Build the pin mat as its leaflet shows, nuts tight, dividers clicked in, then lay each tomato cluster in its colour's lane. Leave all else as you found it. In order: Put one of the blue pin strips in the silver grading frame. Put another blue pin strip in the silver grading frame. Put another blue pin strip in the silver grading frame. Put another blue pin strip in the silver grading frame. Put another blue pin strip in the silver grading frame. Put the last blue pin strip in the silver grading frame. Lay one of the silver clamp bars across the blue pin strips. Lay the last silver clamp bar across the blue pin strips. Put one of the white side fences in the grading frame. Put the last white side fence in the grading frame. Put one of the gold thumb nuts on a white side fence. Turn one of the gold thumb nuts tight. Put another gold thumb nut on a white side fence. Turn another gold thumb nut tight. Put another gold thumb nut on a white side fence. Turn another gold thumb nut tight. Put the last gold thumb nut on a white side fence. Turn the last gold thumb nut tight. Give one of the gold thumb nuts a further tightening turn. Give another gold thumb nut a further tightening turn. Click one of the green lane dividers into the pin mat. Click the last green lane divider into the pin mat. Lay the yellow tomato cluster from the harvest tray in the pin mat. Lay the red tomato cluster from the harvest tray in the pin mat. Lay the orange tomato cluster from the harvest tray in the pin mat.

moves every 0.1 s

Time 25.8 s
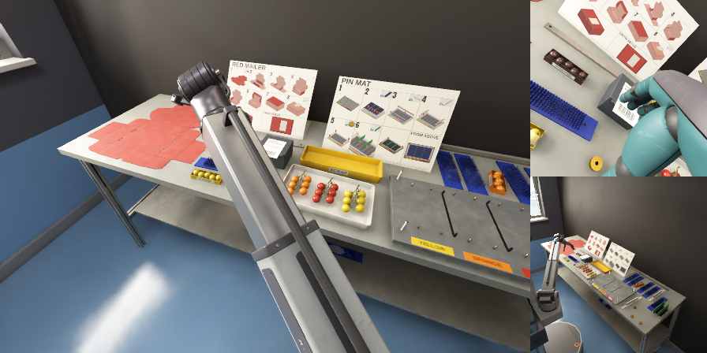C541 R475591398500600501539499592093t515490622i521603619m504605623r487605619l472601598e479552352 E522542

R501500501
E490502
E466507
E438512
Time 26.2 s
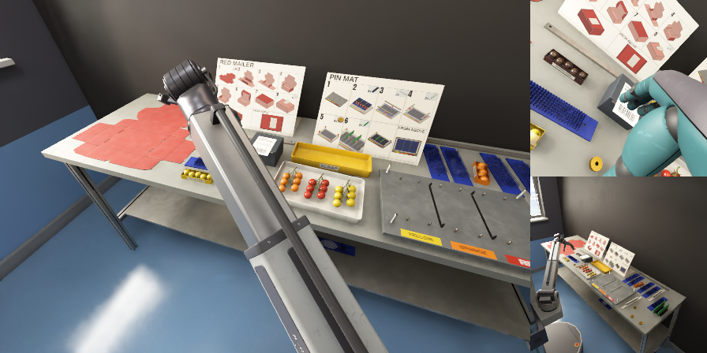C542 R467591397500600501535499594093t515490622i521603619m504605623r487605619l472601598e474552351 E520542

E423515
E430514
E455509
hold
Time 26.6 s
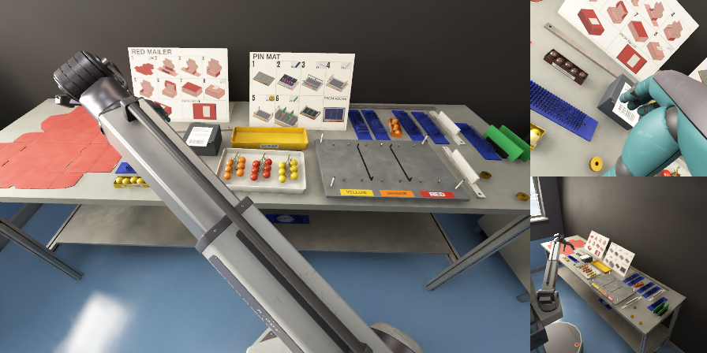C545 R421590381500600501506499600093t515490622i521603619m504605623r487605619l472601598e440551339 E503546

hold
hold
hold
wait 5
R502500501e500500500
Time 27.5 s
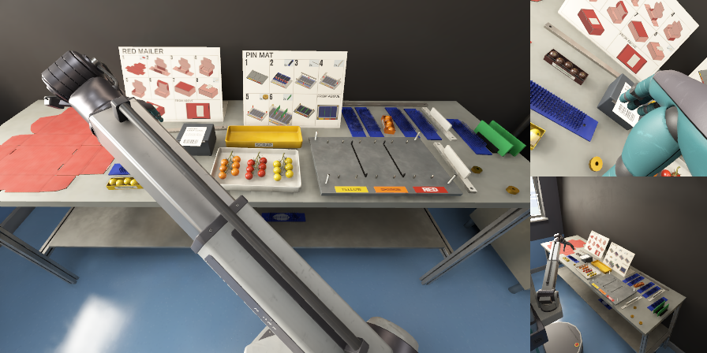C545 R417590379500600501503499600093t515490622i521603619m504605623r487605619l472601598e437551338 E501546

Re500500500
Re499500500
hold
Re499499499
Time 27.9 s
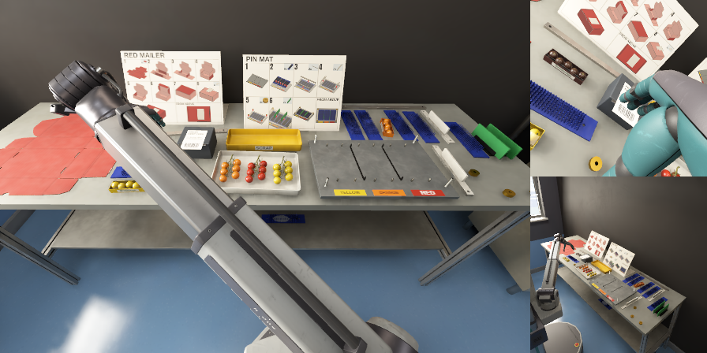C545 R417594379500600501503499600093t515490622i521603619m504605623r487605619l472601598e438555338 E501546

Re499499499
R501500501e500498499
Re499500500
Re500498500
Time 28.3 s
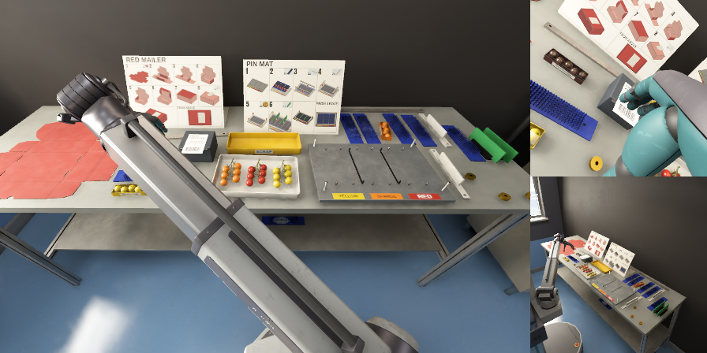C545 R417599379500600501503499600093t515490622i521603619m504605623r487605619l472601598e438560337 E501546

Re500498500
Re501498500
Re500498500
Re500497499
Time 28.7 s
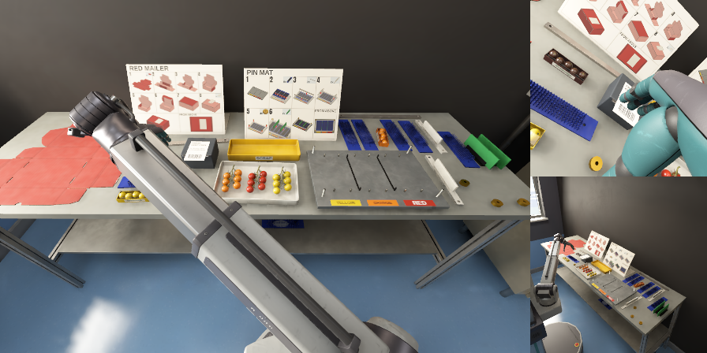C545 R417607379500600501503499600093t515490622i521603619m504605623r487605619l472601598e438566337 E501546

Re500498500
Re500498500
Re500497499
Re500497499
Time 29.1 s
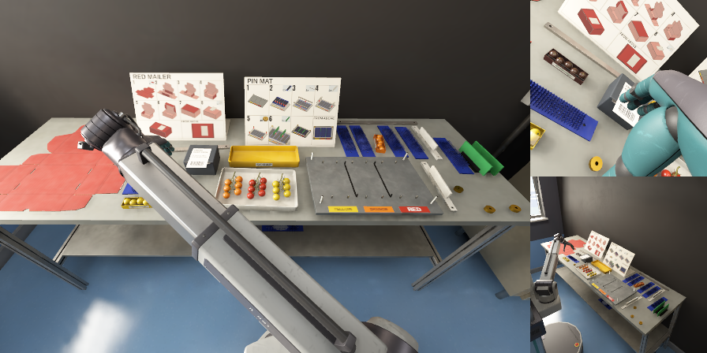C545 R417617379500600501503499600093t515490622i521603619m504605623r487605619l472601598e439575337 E501546

Re501497500
Re501497500
Re500497500
Re500497499
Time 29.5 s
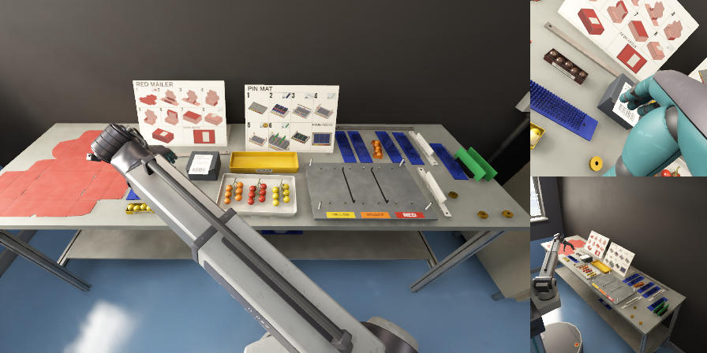C545 R417626379500600500503500600093t515490622i521603619m504605623r487605619l472601598e439583337 E501546

Re500497499
Re500497499
Re500497500
Re500497500
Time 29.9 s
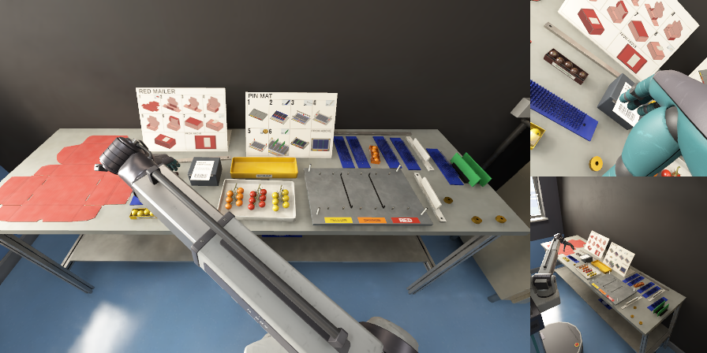C545 R417634379500600501503499600093t515490622i521603619m504605623r487605619l472601598e439590336 E501546

Re500497499
Re500497499
Re500497500
Re500496499
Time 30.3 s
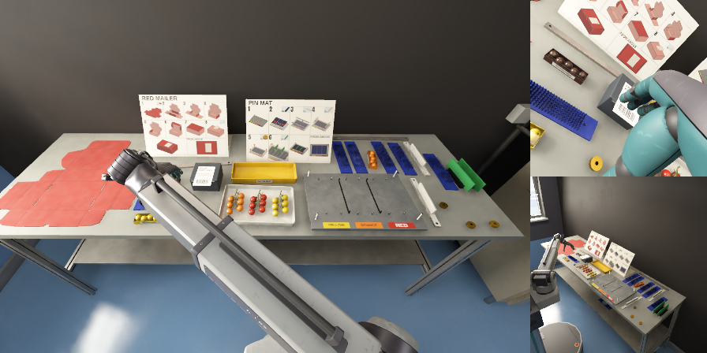C545 R417643379500600500503500600093t515490622i521603619m504605623r487605619l472601598e439597336 E501546

Re500496499
Re500497499
R501499500e500497499
R502499500
